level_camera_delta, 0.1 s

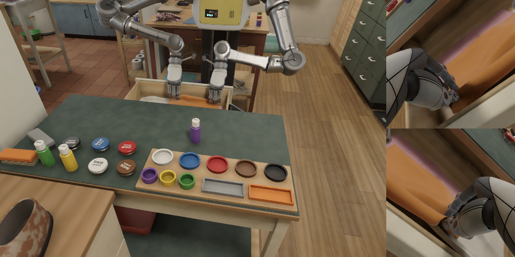R -78 643 1062, -2 100 6, -10 5 -99, 0, tips 19 54 132, 24 68 135, 6 63 135, -11 62 131. L 105 650 1030, 4 100 4, 22 -5 97, 0, tips 19 -51 133, 25 -66 134, 6 -60 136, -11 -58 131. Base. Camera 1376, 0 63 78, 100 0 0

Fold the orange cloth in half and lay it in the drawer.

R500500500t503523487i499486495m500492496 L500500500t503473486i498513495m499511495 B500500500
